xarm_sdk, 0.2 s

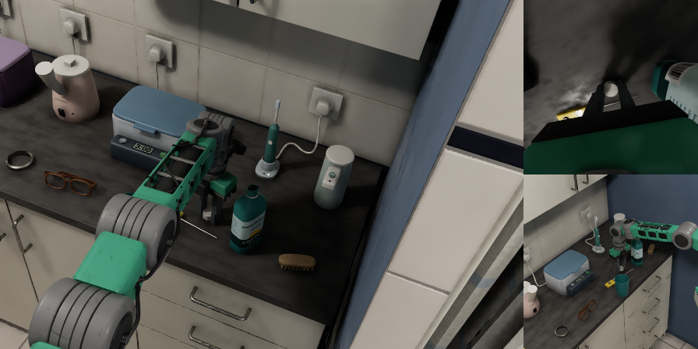R 489 505 20, 0 0 -100, 52 -85 0, 28. Camera 144 -296 1026, 36 61 -70, 91 -41 11
arm.set_servo_cartesian([488.6, 504.5, 20.2, -180.0, 0.2, 31.6])
arm.set_gripper_position(218)

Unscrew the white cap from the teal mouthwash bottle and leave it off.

arm.set_servo_cartesian([488.5, 504.4, 13.1, -179.9, -0.1, 31.6])
arm.set_gripper_position(357)
